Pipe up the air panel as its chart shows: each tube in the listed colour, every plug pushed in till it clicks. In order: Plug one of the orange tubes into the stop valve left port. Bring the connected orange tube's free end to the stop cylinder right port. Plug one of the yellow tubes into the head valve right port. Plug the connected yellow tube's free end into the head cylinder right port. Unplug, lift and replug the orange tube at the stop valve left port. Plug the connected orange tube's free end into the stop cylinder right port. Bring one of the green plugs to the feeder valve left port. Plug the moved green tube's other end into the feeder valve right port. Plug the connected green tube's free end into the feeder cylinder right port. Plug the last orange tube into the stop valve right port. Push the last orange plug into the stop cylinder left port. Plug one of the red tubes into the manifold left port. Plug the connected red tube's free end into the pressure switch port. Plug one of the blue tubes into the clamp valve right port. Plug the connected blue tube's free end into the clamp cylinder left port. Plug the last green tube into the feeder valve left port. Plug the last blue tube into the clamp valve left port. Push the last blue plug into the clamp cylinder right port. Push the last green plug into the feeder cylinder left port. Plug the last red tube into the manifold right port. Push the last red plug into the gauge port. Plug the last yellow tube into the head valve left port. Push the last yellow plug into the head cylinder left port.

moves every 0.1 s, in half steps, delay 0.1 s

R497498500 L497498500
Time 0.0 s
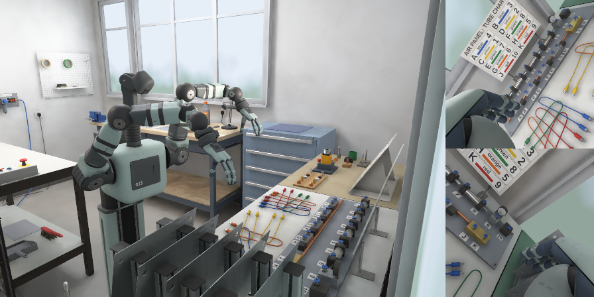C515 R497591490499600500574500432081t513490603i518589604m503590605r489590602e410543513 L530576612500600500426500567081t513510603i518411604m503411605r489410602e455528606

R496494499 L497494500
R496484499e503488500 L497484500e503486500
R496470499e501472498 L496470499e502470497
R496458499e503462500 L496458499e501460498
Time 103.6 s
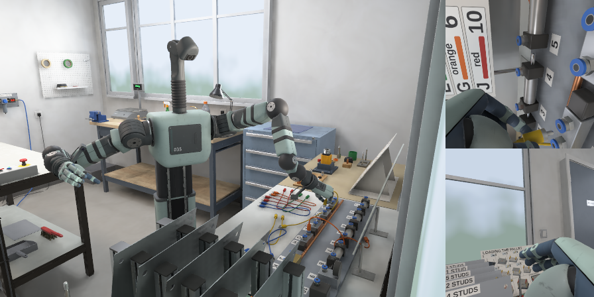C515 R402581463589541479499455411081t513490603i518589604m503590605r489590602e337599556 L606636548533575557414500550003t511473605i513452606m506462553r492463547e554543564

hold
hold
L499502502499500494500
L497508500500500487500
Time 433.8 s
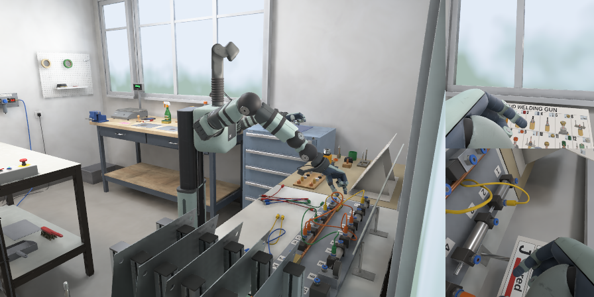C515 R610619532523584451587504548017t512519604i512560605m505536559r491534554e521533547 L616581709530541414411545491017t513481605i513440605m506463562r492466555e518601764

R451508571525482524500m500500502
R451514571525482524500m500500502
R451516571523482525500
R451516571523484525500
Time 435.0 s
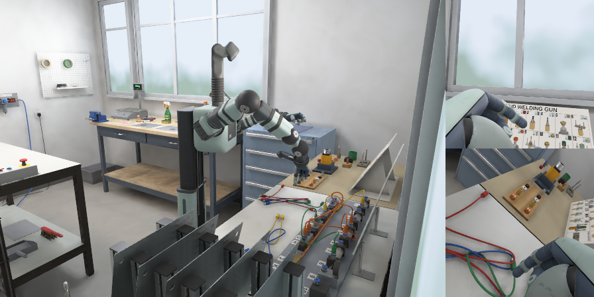C515 R578629582477597503556511582017t513519604i512560605m505537562r492534555e524535548 L616581709530541414411545491017t513481605i513440605m506463562r492466555e518601764

R453520572521482526500
R454522570521482526500
R453530568521480526500
R457540563521480526500
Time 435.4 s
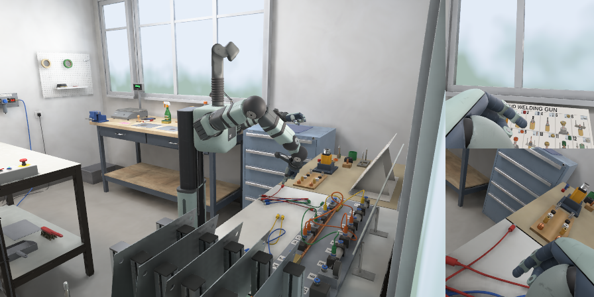C515 R569633596459590512544508590017t513519604i512560605m505537562r492534555e529540550 L616581709530541414411545491017t513481605i513440605m506463562r492466555e518601764

R464556553519480525500
R474566541517482523500
R485562523515486519500
R492550511512490514500
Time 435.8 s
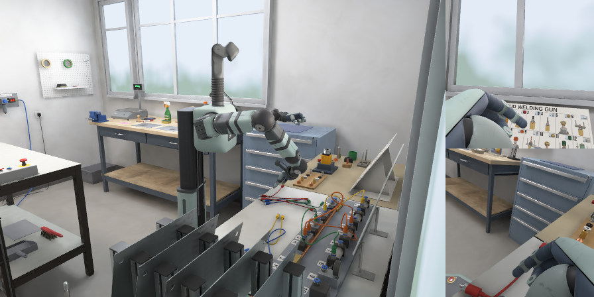C515 R561646609439577517527500596017t513519604i512560605m505537562r492534555e540560556 L616581709530541414411545491017t513481605i513440605m506463562r492466555e518601764

R494528501507494508500
R496508499
hold
hold
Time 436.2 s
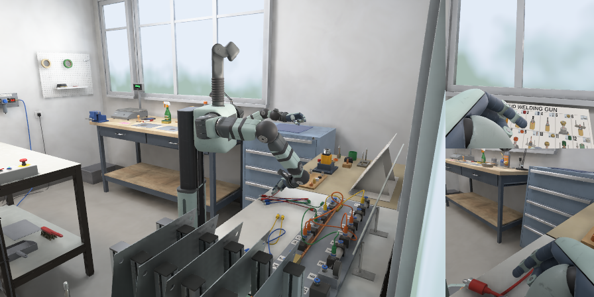C515 R560651610434573518524497597017t513519604i512560605m505537562r492534555e542565558 L616581709530541414411545491017t513481605i513440605m506463562r492466555e518601764

R476504505
R457512510
R452524511e494508491
R460532510e498522493
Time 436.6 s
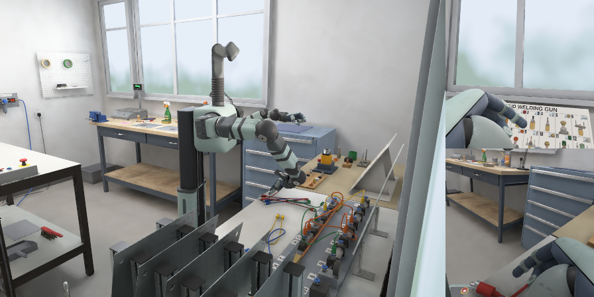C515 R556652611434573518524497597017t513519604i512560605m505537562r492534555e541564557 L616581709530541414411545491017t513481605i513440605m506463562r492466555e518601764

R475530506500498500500
R492520501
R497510500
hold
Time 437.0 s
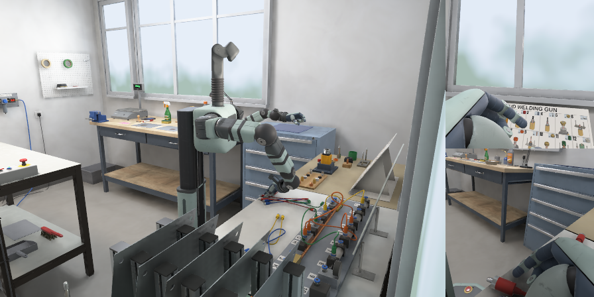C515 R551658613434573518523497597017t513519604i512560605m505537562r492534555e541568557 L616581709530541414411545491017t513481605i513440605m506463562r492466555e518601764

R496502499t498501500
hold
hold
Rt497501500
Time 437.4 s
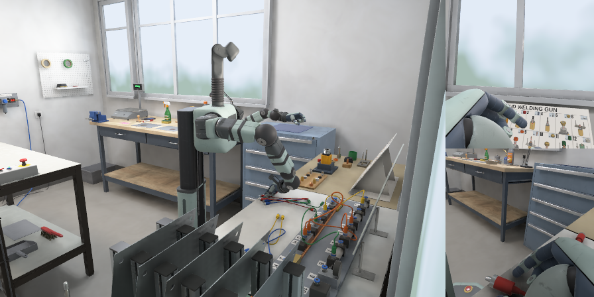C515 R551659613434573517523498597017t514519604i512560605m505537562r492534555e541568557 L616581709530541414411545491017t513481605i513440605m506463562r492466555e518601764

hold
Rt496501500
hold
hold
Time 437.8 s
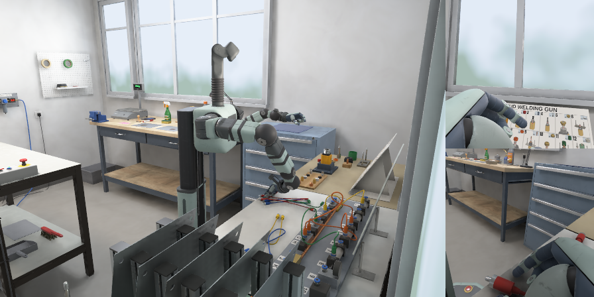C515 R551659613434573517523498597017t514519605i512560605m505537562r492534555e541568557 L616581709530541414411545491017t513481605i513440605m506463562r492466555e518601764

hold
R494504498t496502500i500499500
R493508500t498505500i500495500
R493508500t498505500i500494500
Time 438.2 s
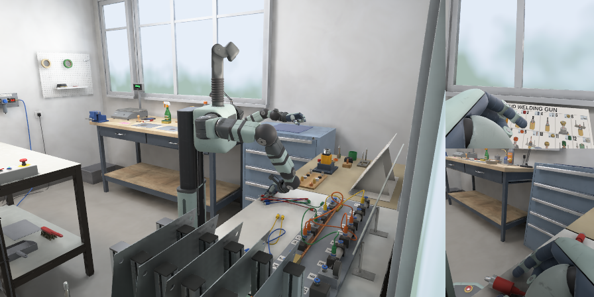C515 R551659613434573517523498597016t514519605i512559605m505537562r492534555e541568557 L616581709530541414411545491017t513481605i513440605m506463562r492466555e518601764

Rt498506500i500494500
Rt498506500i501494500
Rt498506500i501493500
Rt497506499i500493499
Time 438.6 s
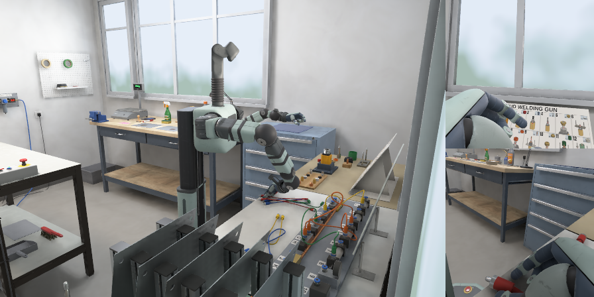C515 R550659613434573518523497597010t515524605i513555606m505537562r492534555e541568557 L616581709530541414411545491017t513481605i513440605m506463562r492466555e518601764

Rt497507499i500492499
Rt497506499i500492499
Rt498503499i500495499
Rt499509497i502489496m500500498r500500499
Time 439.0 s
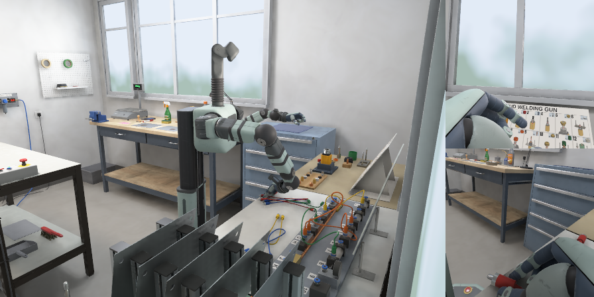C515 R550659613434573518523497597003t515528605i513551607m505537562r492534555e541568557 L616581709530541414411545491017t513481605i513440605m506463562r492466555e518601764

Rt500515494i503483493m500500497r500500497
Rt500517493i503481492
Rt499517493i502481492m500500497
R494502498t499519492i502478490r500500498
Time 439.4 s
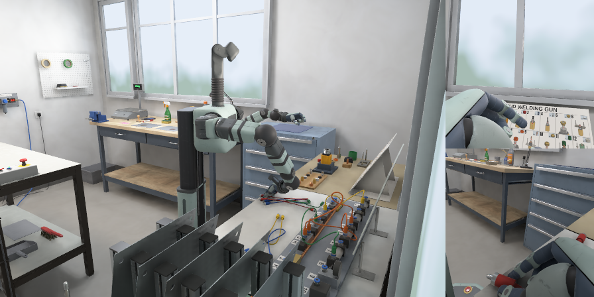C515 R550659613434573518523497597001t516529604i516550606m505537560r492534553e541569557 L616581709530541414411545491017t513481605i513440605m506463562r492466555e518601764

R497486498t499522491i501475488m500500497r500500498
R504468495r500500498
R514440495t501520492i504478490m500500497r500500498
R518420496501500498500t501513496i502485495r500500498
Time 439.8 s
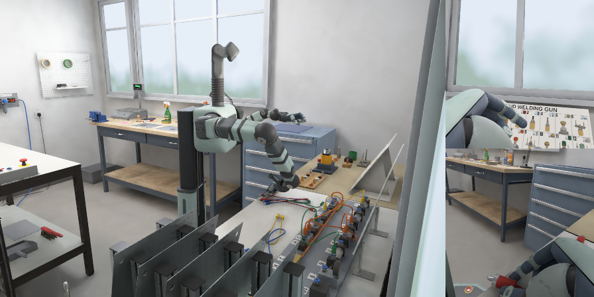C515 R551656613434573518523498597001t514529604i514549606m506537557r492534551e541566556 L616581709530541414411545491017t513481605i513440605m506463562r492466555e518601764

R520408493504500488500t501511497i501488496m500500498r500501498
R522406491507500478500m500500498r500501498
R524406491507500470500
R524410491510502464500m500501498r500501499
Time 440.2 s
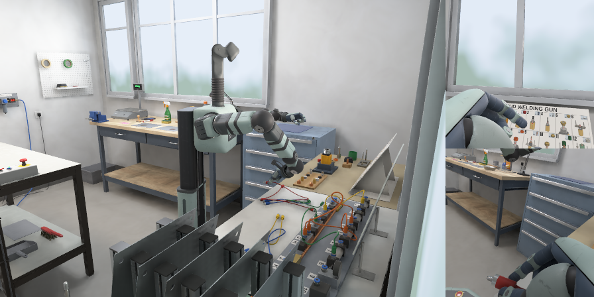C515 R556637611441578520523493597002t514528605i513550606m506537554r492535548e536552552 L616581709530541414411545491017t513481605i513440605m506463562r492466555e518601764

R524412491511502463500
R526412489511500463500
R526412489511500463500e449462474
R524412491511502463500e448468476
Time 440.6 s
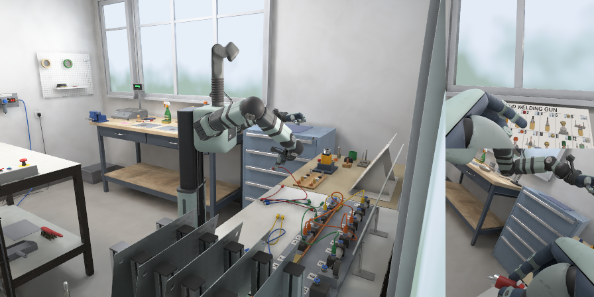C515 R563618610464590526520480596003t514528605i513550606m506538552r492536547e525539547 L616581709530541414411545491017t513481605i513440605m506463562r492466555e518601764

R522412491510502464500e450472480
R519412492510500464500
R516410492511500463500
R513410493511502463500
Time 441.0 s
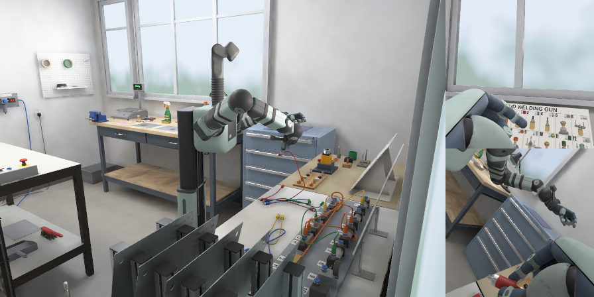C515 R569599608490594533514468594003t514528605i513550606m506538552r492536547e514532542 L616581709530541414411545491017t513481605i513440605m506463562r492466555e518601764

R510410493511502463500
R508410493509500462500
R506410495509500462500
R504410495511500463500
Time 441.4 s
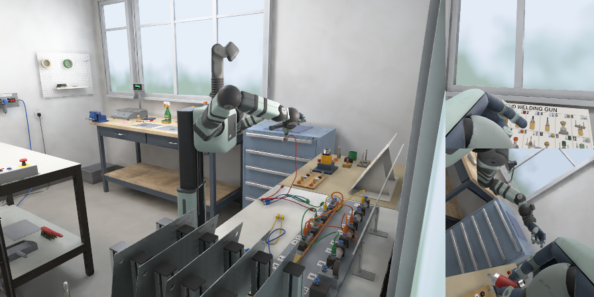C515 R574579607518590540504459591003t515528605i513550606m506538552r492536547e503528539 L616581709530541414411545491017t513481605i513440605m506463562r492466555e518601764

R501410496511502463500
R497410498511502463500
R494410498511500463500
R492412497511500463500t501515495i503486495e471510488
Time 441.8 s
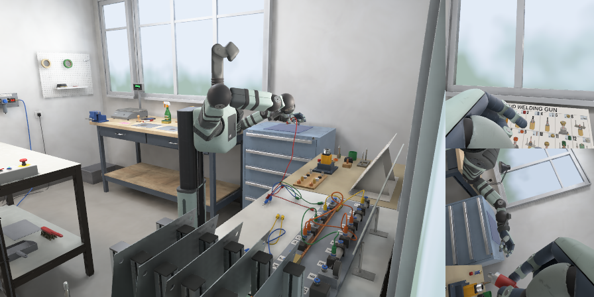C515 R575559607542578546492453588003t515528605i513550606m506538552r492536547e494527537 L616581709530541414411545491017t513481605i513440605m506463562r492466555e518601764

R492412497511502463500t501517493i503484493e474510488
R491414496511502463500t501519492i503481492
R481422485508502466500t501521491i503479490
R474436475507504475500t500514495i500485494r500501499
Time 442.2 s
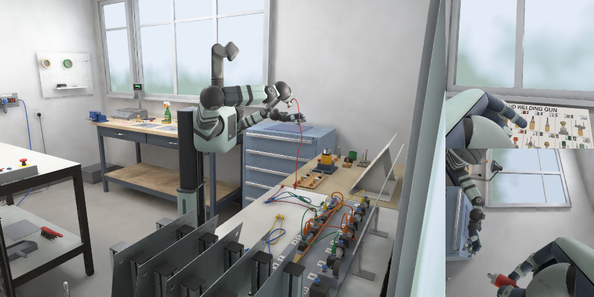C515 R575539607562560551479450584002t516529604i516549606m506538552r492536547e487529535 L616581709530541414411545491017t513481605i513440605m506463562r492466555e518601764

R479462481504502485500t502511497i497487495
R490488493i500488496
R498498499t502512496i502489496
hold
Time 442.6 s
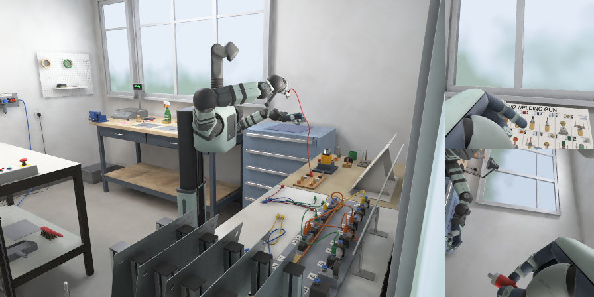C515 R572530603570550552474451583003t516528605i513549606m506538552r492537547e482531533 L616581709530541414411545491017t513481605i513440605m506463562r492466555e518601764

hold
hold
hold
hold
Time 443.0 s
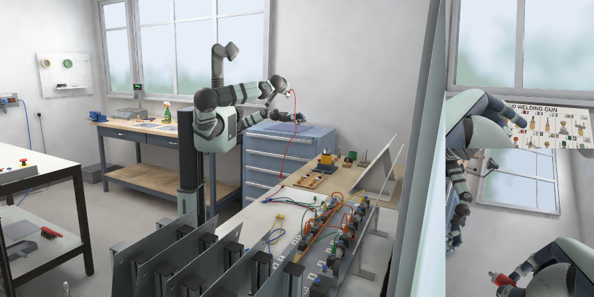C515 R572530603569550552474451583002t517529605i513550606m506538552r492537547e482530533 L616581709530541414411545491017t513481605i513440605m506463562r492466555e518601764

hold
hold
Rt498512496
hold
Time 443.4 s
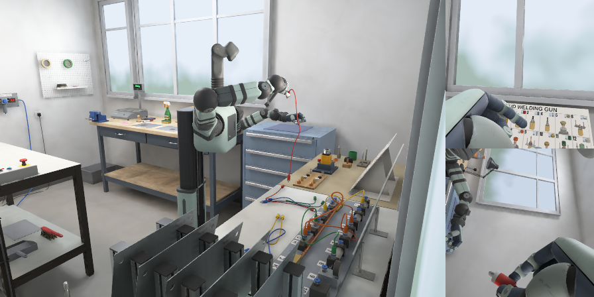C515 R572530603569550552474450583002t517529605i513550606m506538552r492537547e482530533 L616581709530541414411545491017t513481605i513440605m506463562r492466555e518601764

hold
hold
hold
hold
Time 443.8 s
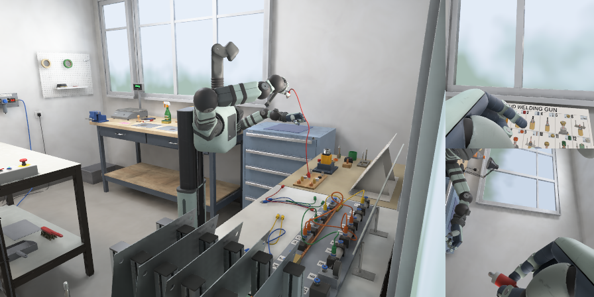C515 R572530603569550552474450583002t516529605i513550606m506538552r492537547e482530533 L616581709530541414411545491017t513481605i513440605m506463562r492466555e518601764

hold
hold
hold
hold
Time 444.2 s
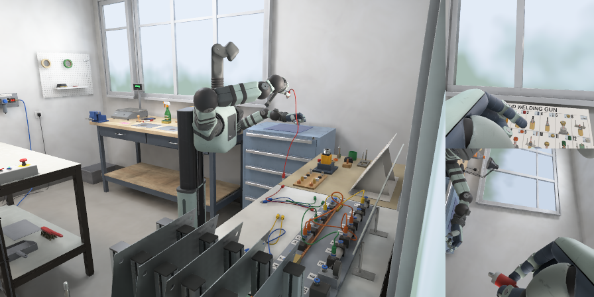C515 R572530603569550552474450583002t516529605i513550606m506538552r492537547e482530533 L616581709530541414411545491017t513481605i513440605m506463562r492466555e518601764

hold
hold
hold
hold
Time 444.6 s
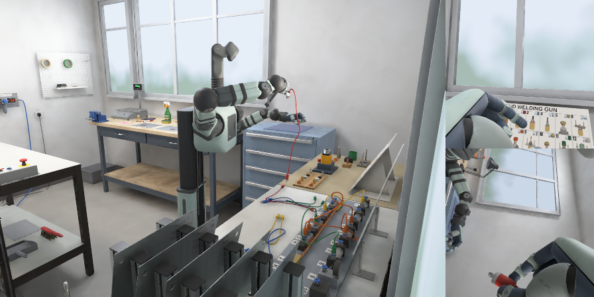C515 R572530603569550552474450583002t516529605i513550606m506538552r492537547e482530533 L616581709530541414411545491017t513481605i513440605m506463562r492466555e518601764

hold
hold
hold
hold
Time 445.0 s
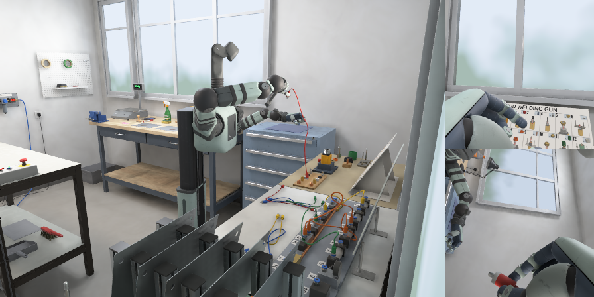C515 R572530603569550552474450583002t516529605i513550606m506538552r492537547e482530533 L616581709530541414411545491017t513481605i513440605m506463562r492466555e518601764

hold
hold
hold
hold
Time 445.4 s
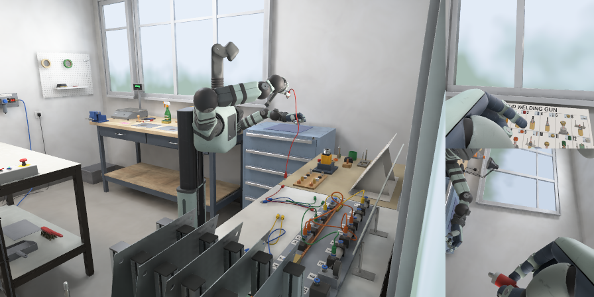C515 R572530603569550552474450583002t516529605i513550606m506538552r492537547e482530533 L616581709530541414411545491017t513481605i513440605m506463562r492466555e518601764

hold
hold
hold
hold
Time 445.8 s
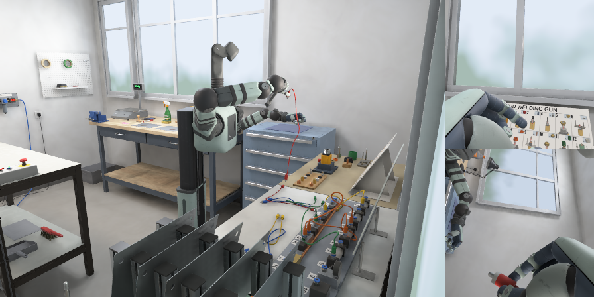C515 R572530603569550552474450583002t516529605i513550606m506538552r492537547e482530533 L616581709530541414411545491017t513481605i513440605m506463562r492466555e518601764

hold
hold
hold
hold
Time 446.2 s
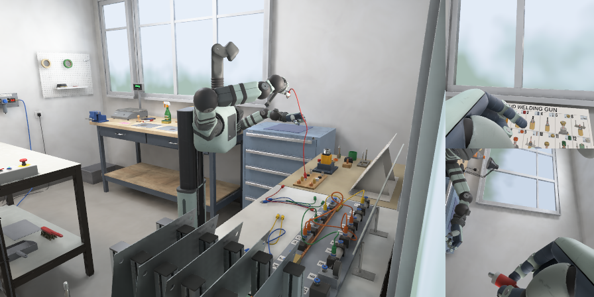C515 R572530603569550552474450583002t516529605i513550606m506538552r492537547e482530533 L616581709530541414411545491017t513481605i513440605m506463562r492466555e518601764

hold
hold
hold
hold
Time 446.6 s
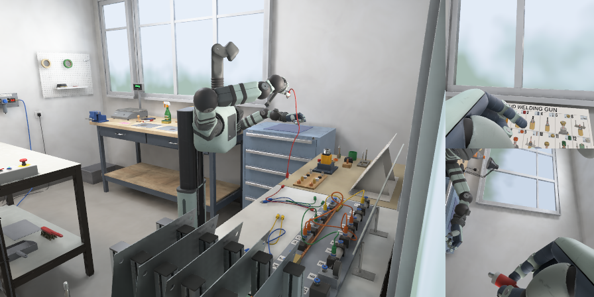C515 R572530603569550552474450583002t516529605i513550606m506538552r492537547e482530533 L616581709530541414411545491017t513481605i513440605m506463562r492466555e518601764

hold
hold
hold
hold
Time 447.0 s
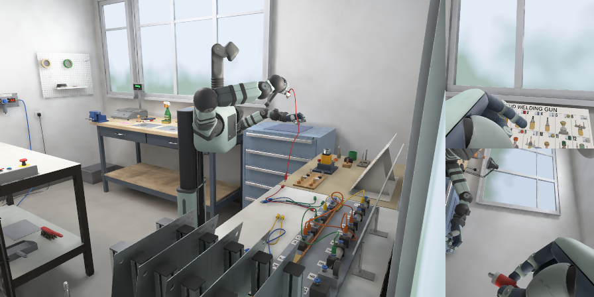C515 R572530603569550552474450583002t516529605i513550606m506538552r492537547e482530533 L616581709530541414411545491017t513481605i513440605m506463562r492466555e518601764

hold
hold
hold
hold
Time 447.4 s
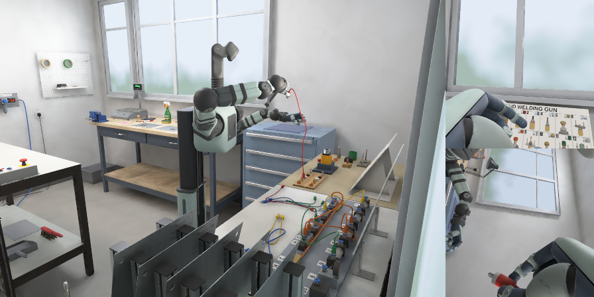C515 R572530603569550552474450583002t515529605i513550606m506538552r492537547e482530533 L616581709530541414411545491017t513481605i513440605m506463562r492466555e518601764

hold
hold
hold
hold
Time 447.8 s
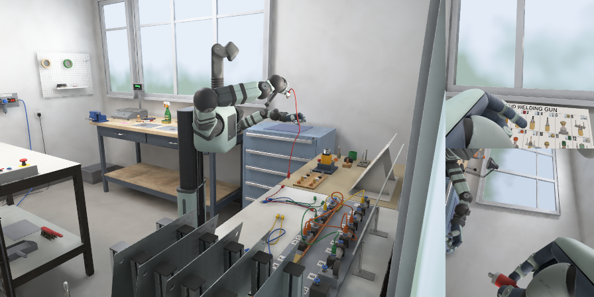C515 R572530603569550552474450583002t515529605i513550606m506538552r492537547e482530533 L616581709530541414411545491017t513481605i513440605m506463562r492466555e518601764

hold
R470498470499510502500e463526486
R443498439495520504500e429560471
R427504421494524505500t498512496i502486495e421584468
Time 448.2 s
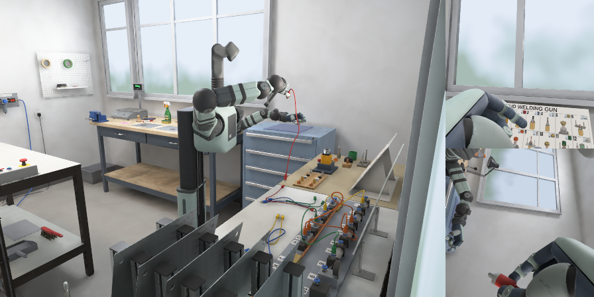C515 R571531601571551549477451584002t515529605i513550606m506538552r492537547e479533532 L617582709530541414411545491017t513481605i513440605m506463562r492466555e518601764

R422514418495524506500t499515495i503484494e432596473
R425520417494526508500t499517494i503482493e445596483
R428520420493526510500t500519492i503479491e458584493
R428520423493526510500t502522491i503477490
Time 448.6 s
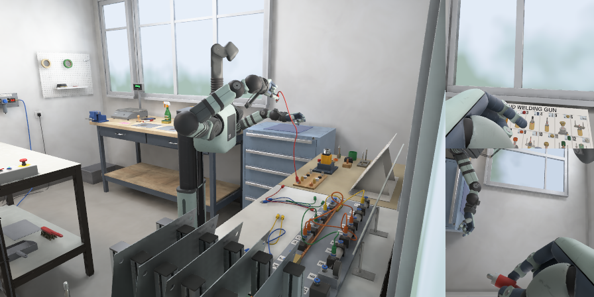C515 R555533583576555533495454588002t514529605i515550606m506538552r492537547e464553526 L616581709530541414411545491017t513481605i513440605m506463562r492466555e518601764

R427520421494526508500t503524489i503476488
R425518420492526507500e469546504
R426518419491526508500e470526510
R426518419493526510500t502523490e471514508
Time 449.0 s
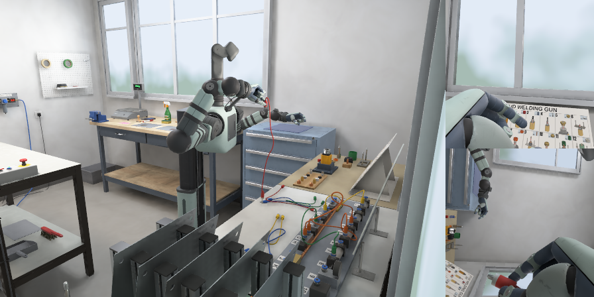C515 R539537565578560516514458590002t514529604i514549606m506538552r492537547e456568527 L616581709530541414411545491017t513481605i513440605m506463562r492466555e518601764

R431516425494524508500e478506506
R447512442494518508500e482496507
R462508461495512506500e480490507
R470508470496510505500e470492513
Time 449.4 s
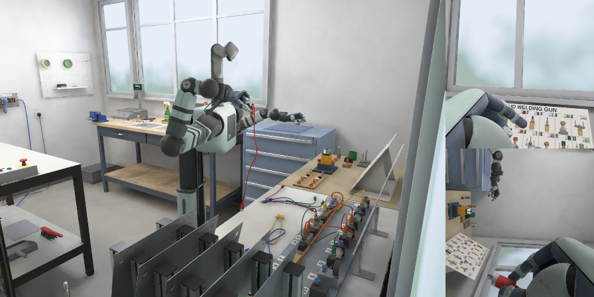C515 R525541549576564500532463587002t514529604i514549606m506538552r492537547e451571529 L616581709530541414411545491017t513481605i513440605m506463562r492466555e518601764

R473506469498512503500t502521492i503479491e461490518 Le500502500
R468506466496512505500t502514495i502486495e455484523
R457508454495514504500t502511496i501489496e443480532
R448512443494518505500e437476540
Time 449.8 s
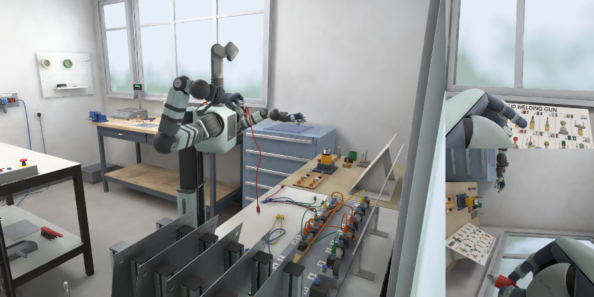C515 R519543541574567492540466585002t514529605i514549606m506538552r492537547e442569533 L616581709530541414411545491017t513481605i513440605m506463562r492466555e518601764

R453514449495518504500e449482537
R468510466498514503500e460486530
R479506471499510502500e435466559
R479504474498508503500e426440584
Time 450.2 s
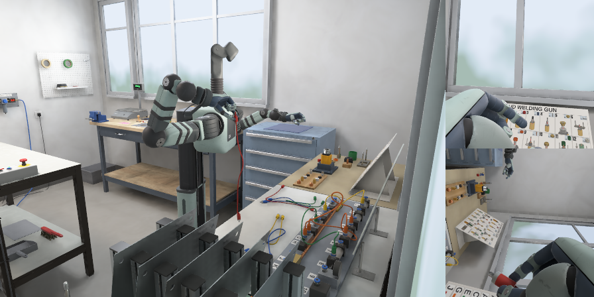C515 R509546529570568481552469580002t516529604i513550606m506538552r492537547e427562545 L616581709530541414411545491017t513481605i513440605m506463562r492466555e518601764

R475502481496506505500t499513496i502487495e448446568
R476502482496506502500t499515495i503485494e474468541
R477506475497508500500t499512496i502488495e487480527
R465514450498516503500i502489496
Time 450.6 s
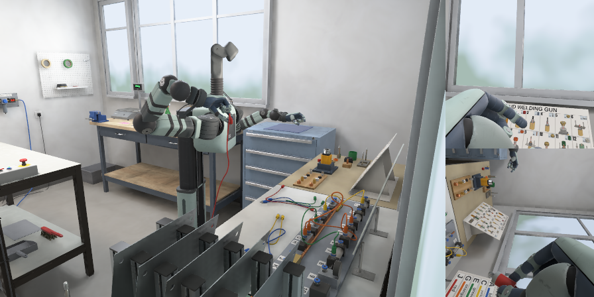C515 R504547525568570476556472578002t516529604i513549606m506538552r492537547e420554555 L616581709530541414411545491017t513481605i513440605m506463562r492466555e518601764

R451522430495522506500
R460530427494522505500i502488496
R484542432494522505500t499514495i502486495
R515554441495522506500t499513496i502487496
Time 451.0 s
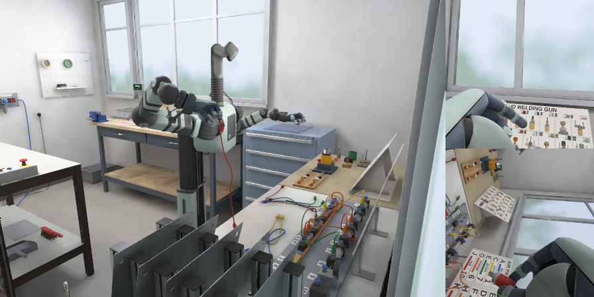C515 R496552512562571465567476571002t516529604i513550606m506538552r492537547e418548560 L616581709530541414411545491017t513481605i513440605m506463562r492466555e518601764

R543564450495524506500
R563570457494524508500t500515495i503484494
R572572462492526507500t500517494i503482493
R575572464492526507500t501519492i504479491
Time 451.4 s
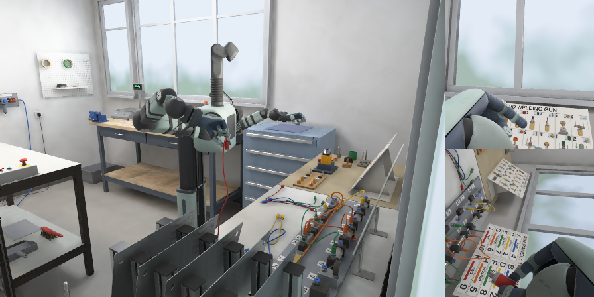C515 R503566500551572453579483559002t515529605i513550606m506538552r492537547e420553555 L616581709530541414411545491017t513481605i513440605m506463562r492466555e518601764

R577572465492526507500t501521491i505478490
R577574465494526505500t501524490i505476488
R577574465494526505500
R575572464492526507500
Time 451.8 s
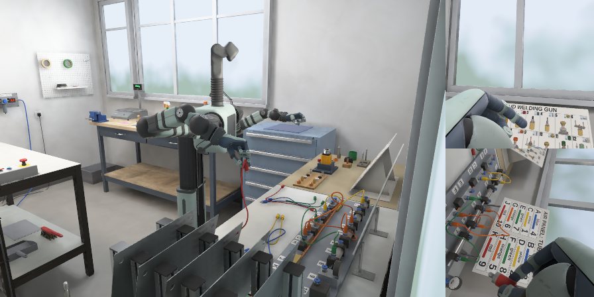C515 R519582491537571441590489543001t516530604i513549606m506538552r492537547e426558546 L616581709530541414411545491017t513481605i513440605m506463562r492466555e518601764

R575574464492526507500
R574578466494526508500
R571580469495526506500
R566584473494524505500
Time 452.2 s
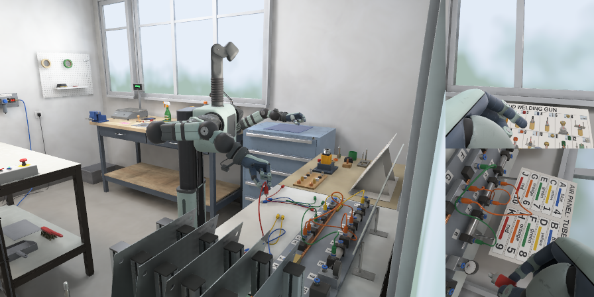C515 R535598482521570432597496526001t516529605i513549606m506538552r492537547e439561535 L616581709530541414411545491017t513481605i513440605m506463562r492466555e518601764

R561588476495518504500
R551594479496510502500
R542598484497504500500
R533590490
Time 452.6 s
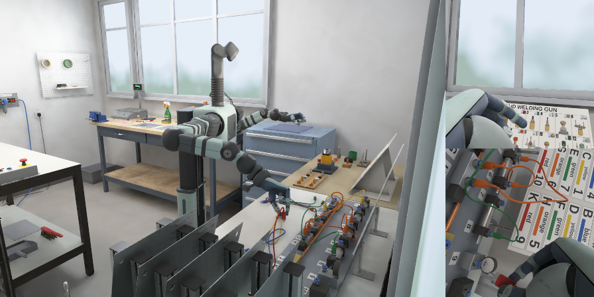C515 R548618476509568428599500513001t516529605i513549606m506538552r492537547e454566528 L616581709530542414411545491017t513481605i513440605m506463562r492466555e518601764

R525578494
R515556497t500521491i504478490
R508536499t500519492i504481491
R502516501t498512496i502487495
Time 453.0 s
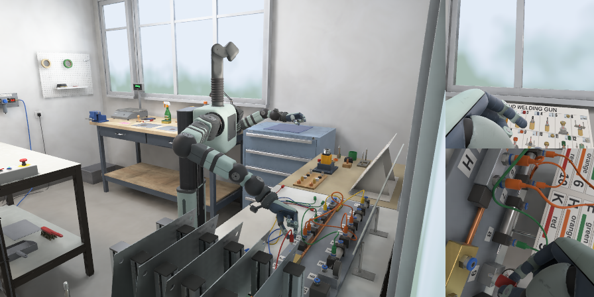C515 R553635474509568427599500512002t516529605i513549606m506538552r492537547e463571525 L616581709530542414411545491017t513481605i513440605m506463562r492466555e518601764

R500502503t498511496i502488496
R499498502
Rt500511496
hold
